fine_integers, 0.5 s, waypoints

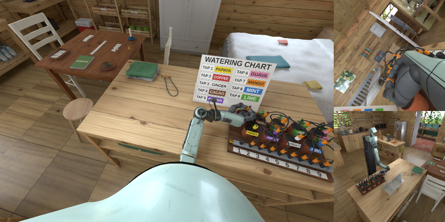R 643 -298 965, 73 -68 6, -69 -73 0, 1, tips 22 42 129, 24 68 131, 8 54 76, -14 52 67. Base. Camera 102 18 1522, 59 15 -79, 25 -97 0
64322,-29793,96510,17218,-6804,18199,60,2243,4166,12888,2441,6843,13054,837,5429,7581,-1354,5159,6690,0,0,0

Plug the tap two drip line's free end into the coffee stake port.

64328,-29779,96279,17218,-6807,18202,0,2314,5004,12497,2543,6038,12647,836,5416,7613,-1356,5162,6682,-5,0,-2
